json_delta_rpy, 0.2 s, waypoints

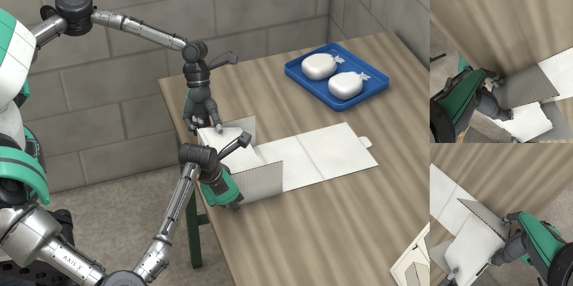R 528 -71 81, 18 82 -55, 30 -58 -76, 87, tips 14 -4 124, 24 98 125, 7 98 125, -10 40 66, -21 39 60. L 548 94 69, 6 -91 -42, 21 -40 89, 73, tips 14 0 125, 24 -91 126, 6 -86 124, -9 -40 64, -21 -40 57. Base. Camera 239 -1237 1253, 17 73 -66, 96 -27 -5

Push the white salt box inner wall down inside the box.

{"right": {"position": {"x": 7.1, "y": 1.4, "z": -10.4}, "rotation": {"roll": 1.0, "pitch": 0.1, "yaw": 0.8}, "grip": 0.79, "thumb": {"thumb_x": -6.2, "thumb_y": 16.4, "thumb_z": 1.0}, "index": {"index_x": 0.4, "index_y": -0.9, "index_z": 0.4}, "middle": {"middle_x": 0.0, "middle_y": -0.6, "middle_z": 0.1}, "ring": {"ring_x": 0.0, "ring_y": -0.1, "ring_z": -0.1}, "little": {"little_x": -0.5, "little_y": 0.1, "little_z": -0.6}}, "left": {"position": {"x": 3.3, "y": -3.8, "z": -3.0}, "rotation": {"roll": -1.7, "pitch": -0.1, "yaw": 0.4}, "grip": 0.61, "thumb": {"thumb_x": 1.2, "thumb_y": -6.1, "thumb_z": 0.7}, "index": {"index_x": 0.0, "index_y": 0.2, "index_z": 0.0}, "middle": {"middle_x": 1.1, "middle_y": 0.6, "middle_z": 3.0}, "ring": {"ring_x": -0.2, "ring_y": -0.1, "ring_z": -0.2}, "little": {"little_x": 0.2, "little_y": 0.0, "little_z": 0.0}}}
